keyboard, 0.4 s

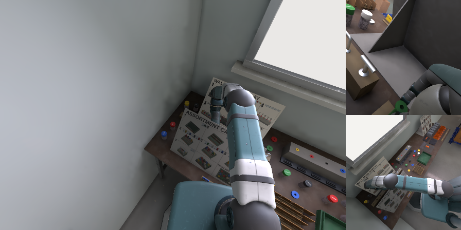R 267 852 494, 13 99 -3, -27 1 -96, 0, tips 15 36 124, 16 57 126, 7 44 68. Base. Camera 910, 0 82 58, 100 0 0

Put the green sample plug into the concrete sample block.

> d1 r14 w2 middle 0 1 -1
